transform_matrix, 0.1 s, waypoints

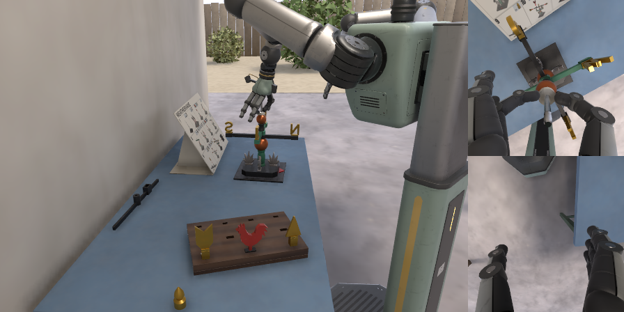R 459 -372 273, 0 0 -100, 76 65 0, 126, tips 0 -75 145, 23 74 147, 0 74 147, -23 74 147. L 538 78 255, 20 2 -98, 10 -99 0, 21, tips 0 22 129, 23 -86 141, 0 -17 130, -23 -86 141. Base. Camera -440 1050 609, 71 -60 -36, -65 -76 -2
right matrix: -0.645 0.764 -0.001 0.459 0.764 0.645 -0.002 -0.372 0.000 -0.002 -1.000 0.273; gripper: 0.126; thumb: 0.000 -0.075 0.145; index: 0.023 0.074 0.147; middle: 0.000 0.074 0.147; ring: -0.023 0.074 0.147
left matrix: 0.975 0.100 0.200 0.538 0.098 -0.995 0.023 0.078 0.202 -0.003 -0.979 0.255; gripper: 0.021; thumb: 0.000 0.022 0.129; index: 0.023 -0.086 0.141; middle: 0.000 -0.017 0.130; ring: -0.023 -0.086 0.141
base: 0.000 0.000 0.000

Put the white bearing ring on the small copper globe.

right matrix: -0.645 0.764 -0.001 0.459 0.764 0.645 -0.002 -0.372 -0.001 -0.002 -1.000 0.273
left matrix: 0.975 0.100 0.200 0.538 0.097 -0.995 0.025 0.078 0.202 -0.004 -0.979 0.255; gripper: 0.006; thumb: 0.000 0.019 0.128; index: 0.023 -0.083 0.142; middle: 0.000 -0.010 0.128; ring: -0.023 -0.084 0.142
